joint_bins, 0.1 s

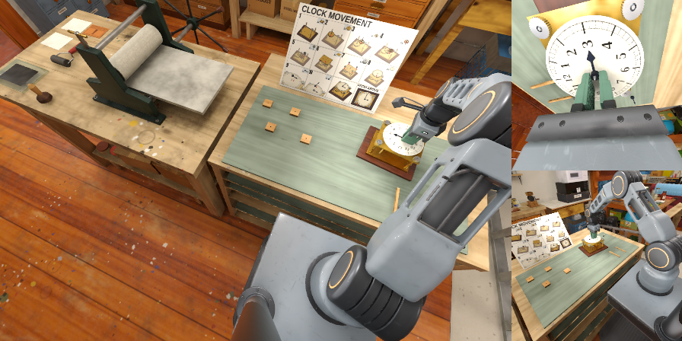R joints 12 45 83 0 52 85, 581 -114 118, 0 0 -100, 99 -13 0, 12. Torso joints 523. Base. Camera -4 191 729, 40 17 -90, 39 -92 0

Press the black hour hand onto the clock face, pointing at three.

128 128 128 128 128 128 73 128 128 128 128
